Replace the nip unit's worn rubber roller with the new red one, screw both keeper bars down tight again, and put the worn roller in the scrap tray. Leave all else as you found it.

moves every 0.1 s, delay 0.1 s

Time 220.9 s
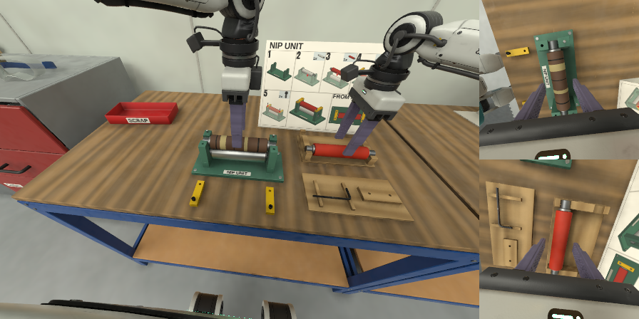C546 R578585342501600500511499599066e611521274 L500571335500600500511500599066e439494293 E506546

R500521501 L500520501
R500515500500500500460 L500515500500500500460
R500508499500500500460 L500508500500500500460
R500503500500500500460 L500503500500500500460
L500500500500500500471
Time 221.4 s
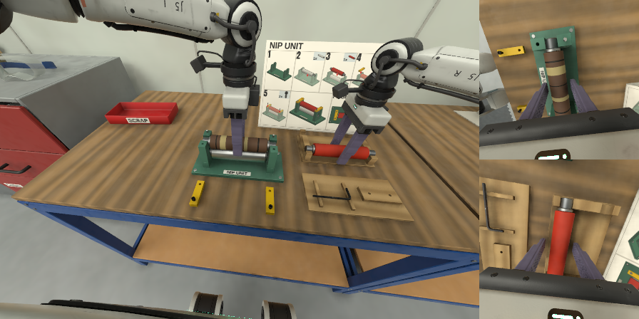C546 R578592342501600500511500599061e612524274 L500578336500600500511500599039e438497295 E506546

R500500500500500500464 L500500500
hold
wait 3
R500494500 L500494501
R500488499 L500487501
R499478500 L500477499
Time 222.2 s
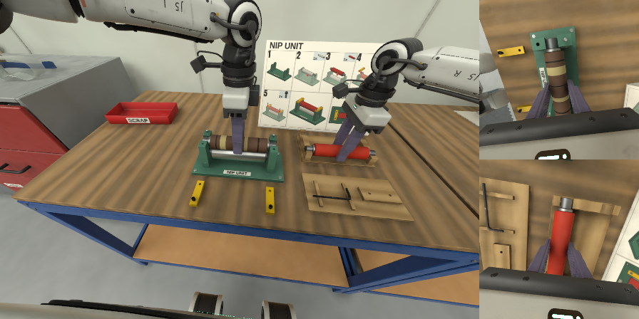C546 R578591342501600500512500599039e612523274 L499577335500600499511501599040e438496294 E506546

R499471500 L500470499
R499460500 L497465499e500486491
R498453500 L492466500e498487491
R493454499 L480475502
R485461498 L467487504
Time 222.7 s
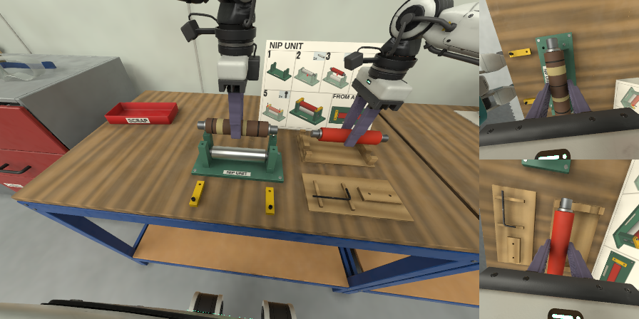C546 R577572342501600500512500599039e608515274 L497562336500600500511500599040e435491290 E506546

R472470499e483483506 L455495505
R461480498e479485509 L450497505
R455490497e478490511 L449498506
R451496496e478494511 L449498507
R450498495e476495512 L449498506
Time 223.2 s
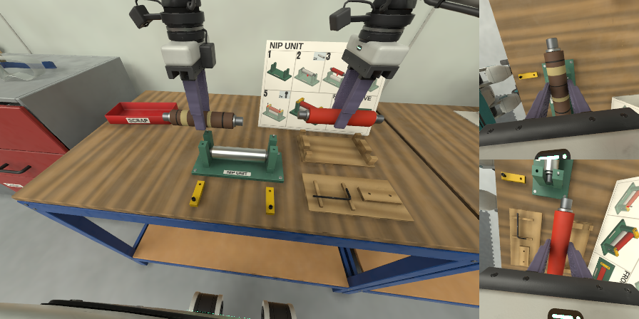C546 R558561341502600500512500599039e597509279 L471560339501600500511500599040e415491286 E506546

R450497494e474495511 L448498505e466511491
R450497494e472495511 L448499505e466516492
R450497494e470495510 L449501505
R451497495e468495509 L454507505
R451497495 L461515504
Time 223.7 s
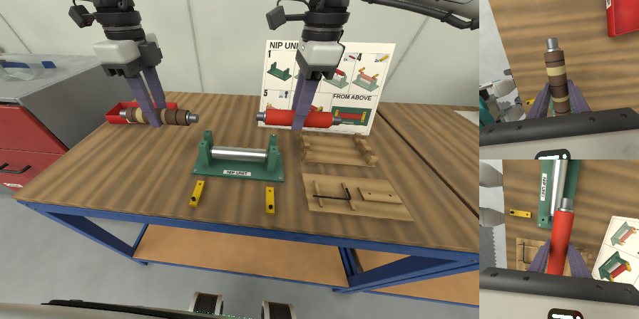C546 R531560338502600500512500599039e581506285 L443561342501600500511500599040e398498280 E506546

R449498495 L475529503e481522500
R450499496 L488541502
R456500497 L496547501
R465503497 L499545499
R478512498 L501535498
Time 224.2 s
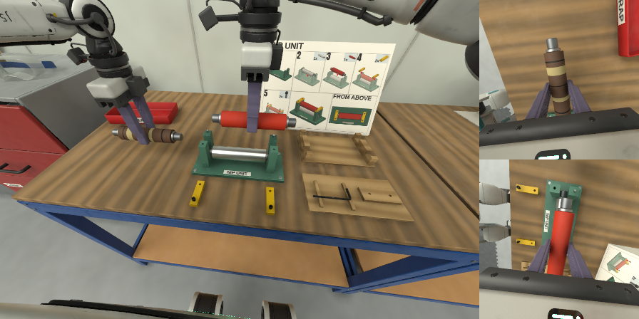C546 R504561336502600500511500599039e560506288 L433582343500600500511500599040e391510282 E506546

R490520499 L502524499e496517505
R498519500 L501516500
R500513500 L500512499500500500527
R500506499 L500505499
L500501500
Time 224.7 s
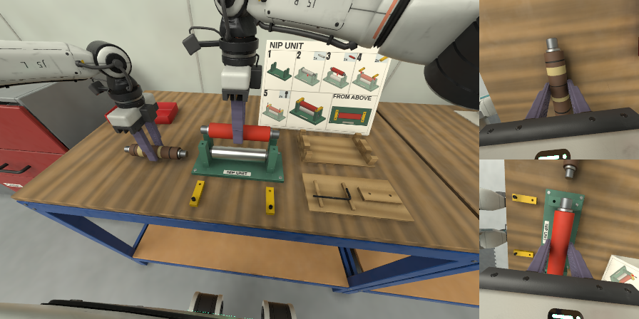C546 R500570336501600500511500599039e560510290 L433594343500600500511500599040e389515283 E506546

hold
hold
hold
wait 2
R500499500
R500502500
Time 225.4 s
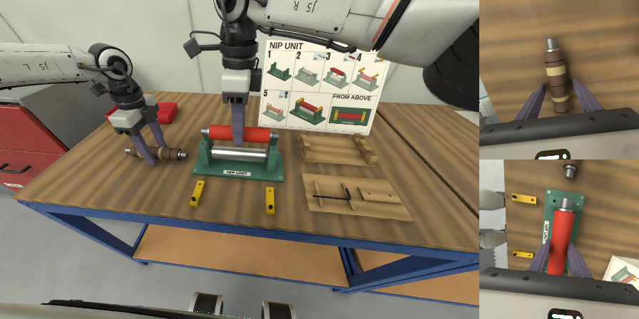C546 R500570336501600500511500599039e560510290 L433594343500600500511500599067e389515283 E506546

R499504500
R499504500
R500504500
R500504500
R500503500
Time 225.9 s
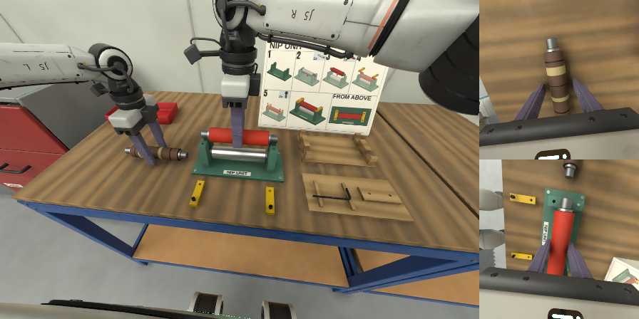C546 R500573336501600500511500599039e560512291 L433594343500600500511500599067e389515283 E506546

R500503500
R500503500
R500504500
R500504500
R500503499
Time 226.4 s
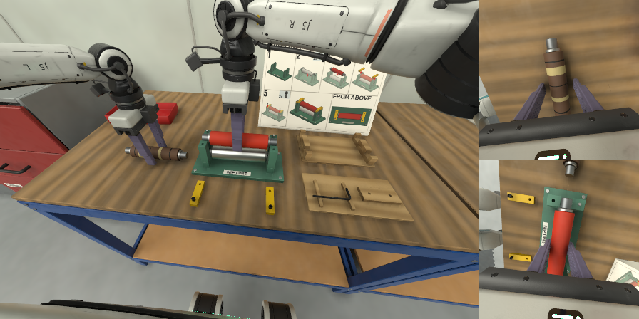C546 R499576336501600500511500599039e560513291 L433594343500600500511500599067e389515283 E506546

R500503499
R501505500500500500527
R501503500
R500500500
R500500500
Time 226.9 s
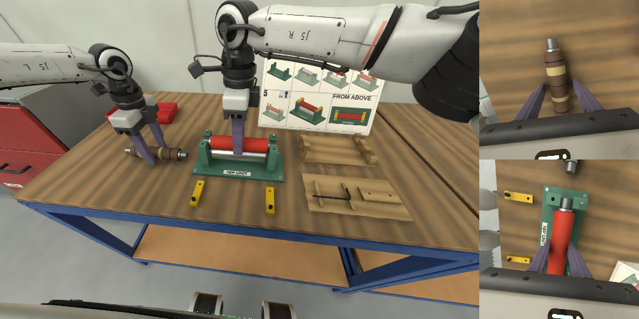C546 R500579336501600500511500599039e561514292 L433594343500600500511500599067e389515283 E506546

hold
hold
hold
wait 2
R500496500
R500491500
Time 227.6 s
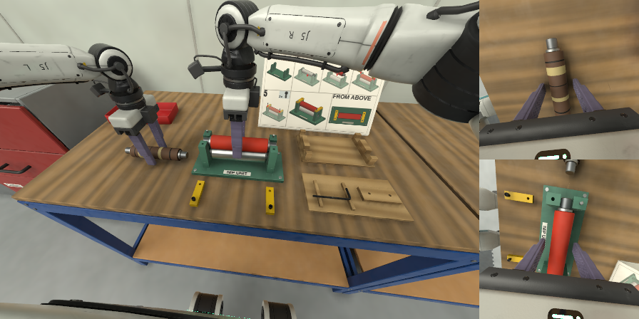C546 R500579336501600500511500599066e561514292 L433594343500600500511500599067e389515283 E506546

R500484500
R500479499
R501476497
R503476495500500500504 L500499500
R507481490 L500493500
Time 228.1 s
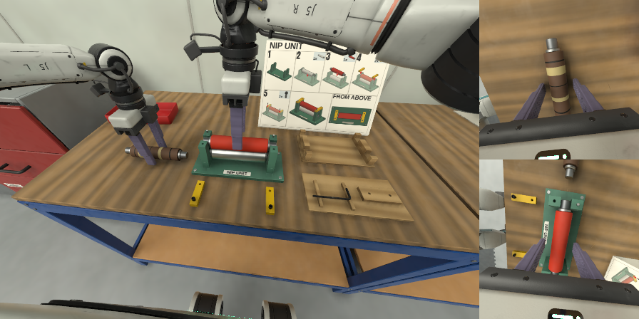C546 R500568335501600500511499599066e561509290 L433594343500600500511500599067e389515283 E506546

R511488484500500499509 L500486500
R515494477 L500476500
R519498472500500500505 L501469498
R521500470 L508473490
R521501469499500500505 L516482482
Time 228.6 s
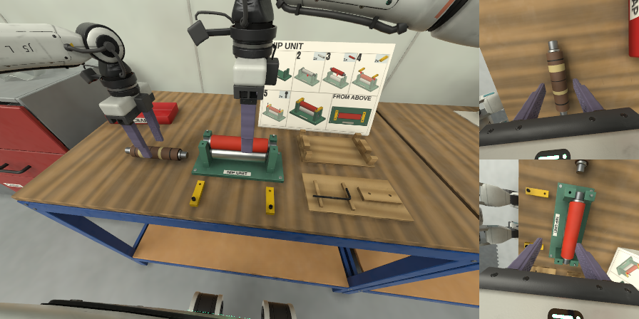C546 R508564324501600501511498599080e575505286 L434583343500600500511500599067e389511281 E506546

R521501468 L523492472
R520502470499500500503 L529497464
R517507474 L532499460
R513513479e518501493 L532500459e503489496
R508522484e512504497 L531500460
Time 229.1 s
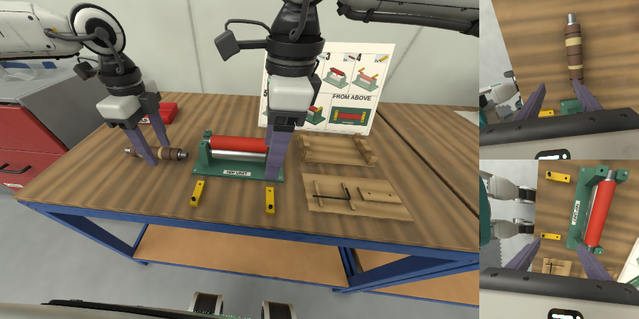C546 R518566308501600501511498599088e590505281 L448579325500600501511499599067e389507279 E506546

R504528488 L531500461499500500513
R501530492 L535501469
R500528496499500500504 L538503479499500499523
R499525498 L534508490
R499521499 L527513497
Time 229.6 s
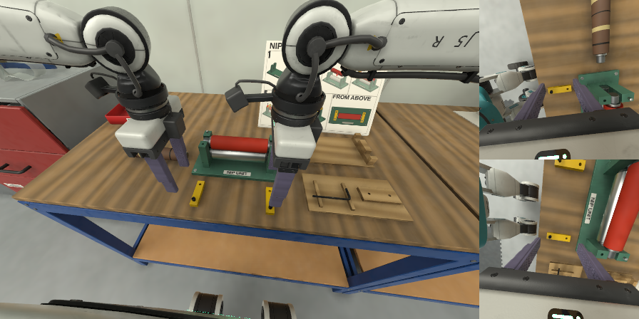C546 R520581303502600500512500599088e592511283 L467580308500600501511499599083e399501284 E506546

R499515500 L515515500
R500510500500500500497 L506514501
L501508501
R500501500
hold
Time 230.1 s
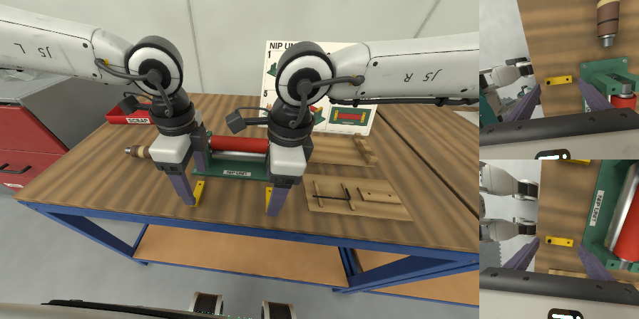C546 R520587303502600500511500599091e592513284 L473587308500600500510500599090e403502287 E506546

L500500500
hold
hold
R500504500 L499504499
R500508500 L498509499
R500513500 L498514499
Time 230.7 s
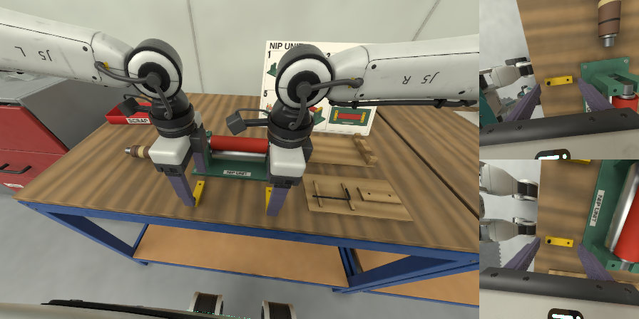C546 R520589303502600500511500599090e592514284 L473589308500600500511500599090e403503287 E506546

R501516500 L499517499
R501514500 L499515499
R500510500500500500470 L500511500500500500471
R500506500 L500506500
L499503500
